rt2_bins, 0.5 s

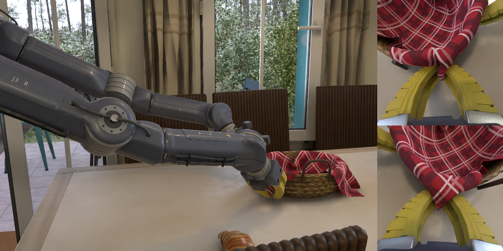R 861 23 796, 50 52 -70, 77 -64 7, 0. L 860 184 796, 46 -53 -71, -80 -60 -7, 0. Camera 503 -939 1225, 11 97 -22, 99 -12 -2

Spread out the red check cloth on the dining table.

0 123 125 135 126 131 123 248 124 131 135 129 131 135 255
